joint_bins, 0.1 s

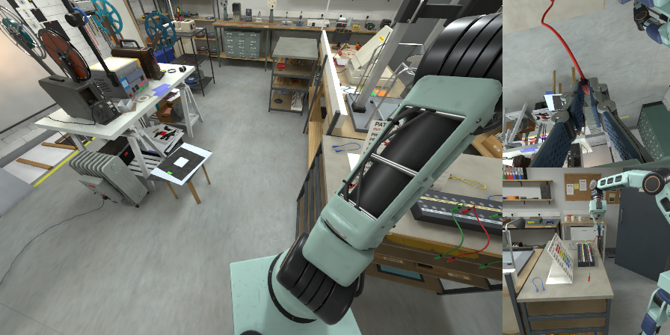R joints 47 32 -29 69 32 105 36, 315 -380 1258, 17 45 -88, -94 33 -1, 10. Torso joints 456. Base. Camera -4 123 1589, 64 -10 -76, -16 -99 0

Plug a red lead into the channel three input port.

127 122 125 134 116 118 116 0 128 128 128 128
